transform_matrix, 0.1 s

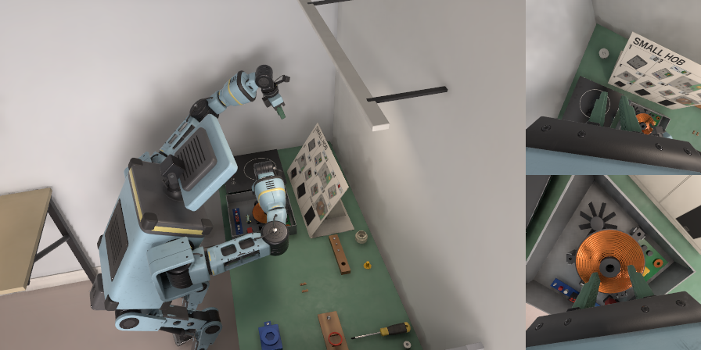R 492 36 80, 1 0 -100, 67 -74 1, 50. L 663 270 353, 29 -1 -96, 0 -100 1, 22. Base. Camera 122 -1174 1454, 21 70 -68, 93 -35 -8
right matrix: 0.741 0.671 0.012 0.492 0.671 -0.741 0.001 0.036 0.009 0.008 -1.000 0.080; gripper: 0.050
left matrix: 0.956 0.000 0.295 0.663 0.004 -1.000 -0.013 0.270 0.295 0.013 -0.956 0.353; gripper: 0.022
base: 0.000 0.000 0.000

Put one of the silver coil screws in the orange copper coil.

right matrix: 0.735 0.678 0.006 0.494 0.678 -0.735 0.001 0.000 0.006 0.004 -1.000 0.096; gripper: 0.021
left matrix: 0.956 0.000 0.294 0.663 0.004 -1.000 -0.012 0.270 0.294 0.013 -0.956 0.353
